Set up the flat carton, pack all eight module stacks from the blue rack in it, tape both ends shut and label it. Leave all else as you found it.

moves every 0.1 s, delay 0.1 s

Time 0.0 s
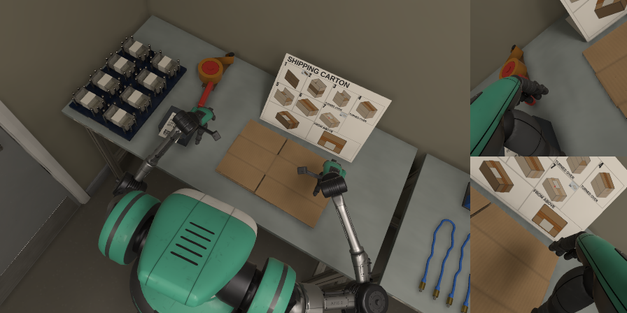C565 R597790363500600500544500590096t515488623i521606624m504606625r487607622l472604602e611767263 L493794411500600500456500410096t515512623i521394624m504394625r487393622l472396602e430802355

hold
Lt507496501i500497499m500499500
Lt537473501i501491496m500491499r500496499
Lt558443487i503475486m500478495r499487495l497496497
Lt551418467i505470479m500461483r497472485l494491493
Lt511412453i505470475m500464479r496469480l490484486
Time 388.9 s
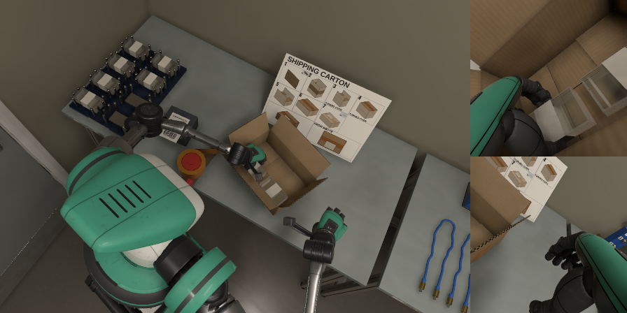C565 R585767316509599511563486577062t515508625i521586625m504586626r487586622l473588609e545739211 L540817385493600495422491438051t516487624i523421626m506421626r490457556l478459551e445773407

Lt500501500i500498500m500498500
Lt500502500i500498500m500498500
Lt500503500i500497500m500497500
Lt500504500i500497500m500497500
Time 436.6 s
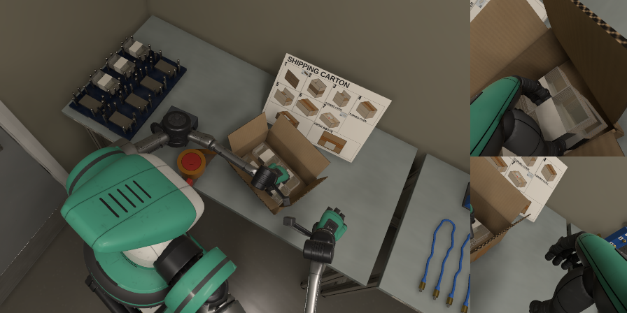C565 R585767316509599511563486577062t515508625i521586625m504586626r487586622l473588609e545739211 L558809362493600495424491436055t515486624i524416626m506416626r490457555l478458551e470764394

L500493500
L500486500
L500477500e502488502
L500473501
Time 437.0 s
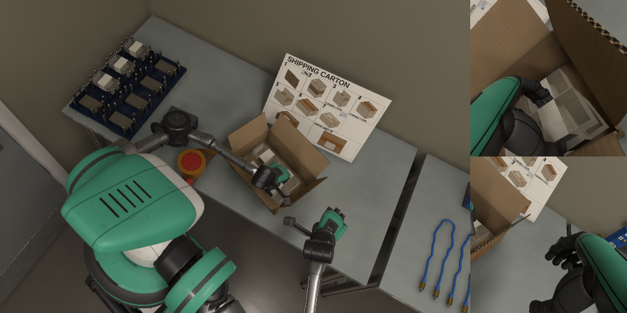C565 R585767316509599511563486577062t515508625i521586625m504586626r487586622l473588609e545739211 L558806362494600495424492436056t515488625i524416626m506417626r490457555l478458551e470763394

L502466504t500502500r500502502l500501502
L502462508t500501500r500501504l500501503
L495461517r500502507l501502506
L487466523r500501506l500501504
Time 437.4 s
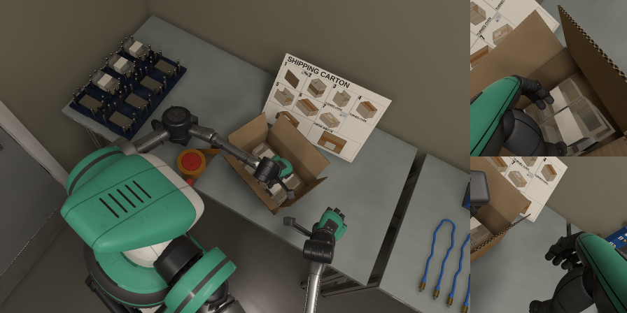C565 R585767316509599511563486577062t515508625i521586625m504586626r487586622l473588609e545739211 L559793364494600495424492436058t515489624i524417626m506417626r490458557l478459552e471757395

L488479518r500501503e488489512
Lr500500502l500500502
Lr500500502
hold
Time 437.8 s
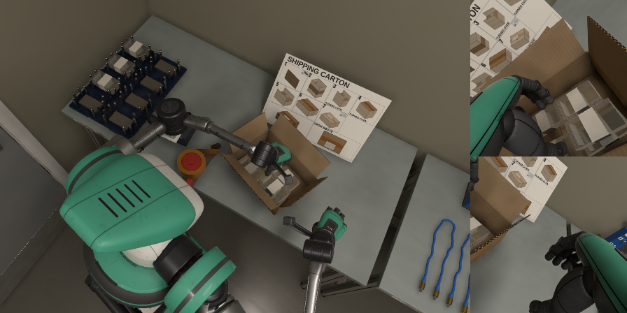C565 R584767317509599511563486577062t515508625i521586625m504586626r487586622l473588609e545739211 L555783370494600495424492436058t515489624i524417626m506417626r490459563l478460556e467753399

Lr500500502l500500501
hold
L495495510t500506500i500495500m500494500l501501502
L487486527500499500500t500509500i500492500m500492500
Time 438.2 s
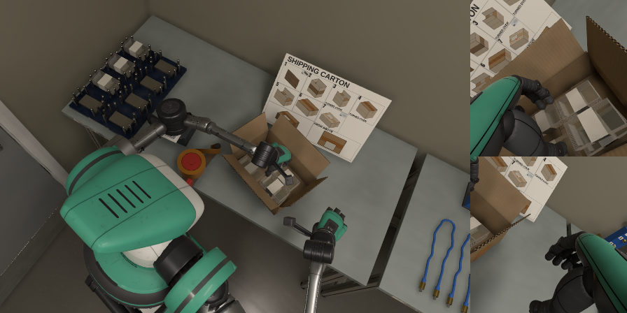C565 R585767316509599511563486577062t515508625i521586625m504586626r487586622l473588609e545739211 L555784370493600495424491436058t515489624i524417626m506417626r490459565l478460558e467753399

L480482541
L475483547500499500500
L472487547500499500500
L471490546500498500500e465497520
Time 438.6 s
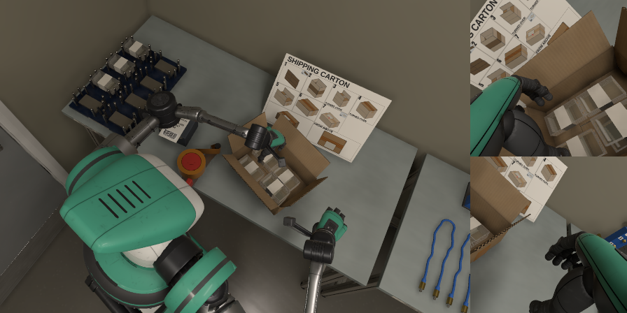C565 R585767316509599511563486577062t515508625i521586625m504586626r487586622l473588609e545739211 L548778384494600495425492435074t515498625i524409626m506409626r490459566l479461560e458752406

L469492544
L466492542500499501500
L462493539500499501500
L458494534500498501500
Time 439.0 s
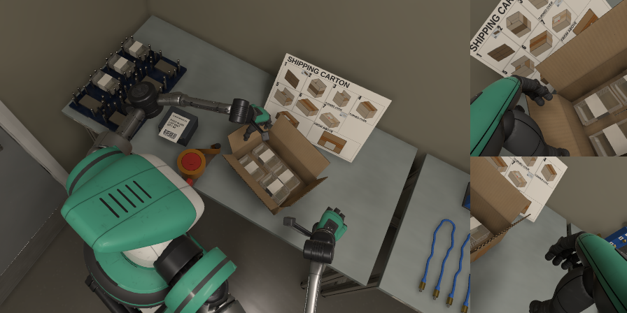C565 R585767316509599511563486577062t515508625i521586625m504586626r487586622l473588609e545739211 L536774403494600494426492433074t515498625i524409626m506409626r490459566l479461560e443751414

L455496530500498500500e453499509
L453498526500497500500
L452501523500496501500
L451503522499496501500
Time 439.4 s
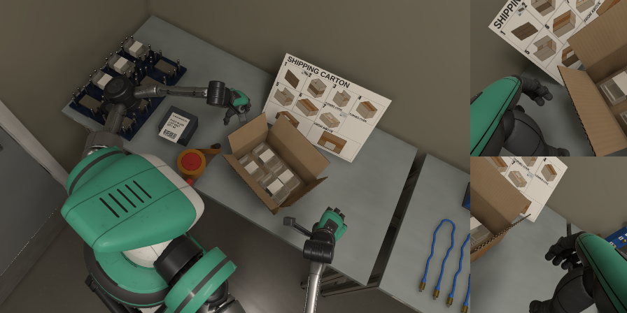C565 R585767316509599511563486577062t515508625i521586625m504586626r487586622l473588609e545740211 L517772416494600494428492431074t515498625i524409626m506409626r490459566l479461560e423752418

L451505522499497500500
L450505523500497500500
L450505522500497501500
L451506521500497501500
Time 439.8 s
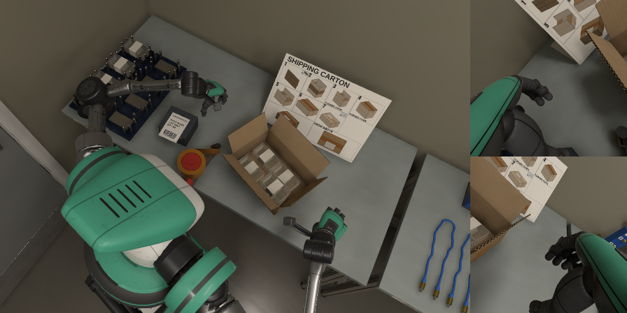C565 R585767316509599511563486577062t515508625i521586625m504586626r487586622l473588609e545740211 L497774425495600494432492428074t515498625i524409626m506409626r490459566l479461560e402752416

L451507520500496500500
L450507521500496500500
L450507521500497500500
L451508522500497501500
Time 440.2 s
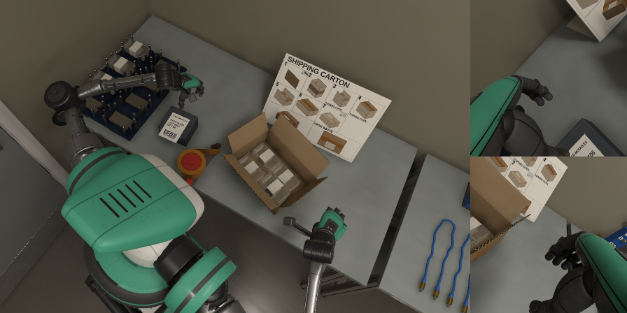C565 R585767316509599511563486577062t515508625i521586625m504586626r487586622l473588609e545740211 L476777434495600494435492424074t515498625i524409626m506409626r490459566l479461560e380748407

L452509522499497501500
L453509522499497500500
L453509521500497500500e474485470
L453509520500497500500
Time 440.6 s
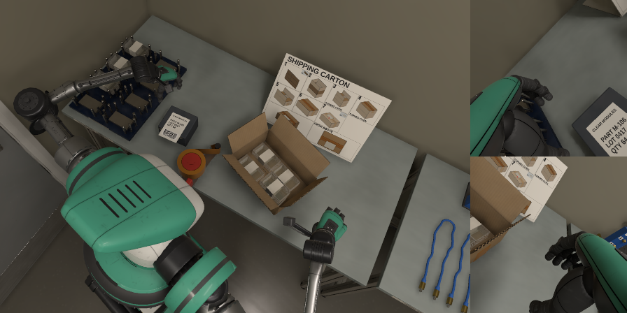C565 R585767316509599511563486577062t515508625i521586625m504586626r487586622l473588609e545740211 L456781443495600493438491422074t515498625i524409626m506409626r490459566l479461560e365740395

L454508521500497500500
L455508521500497500500
L455509521
L454510521500498500500e491497484
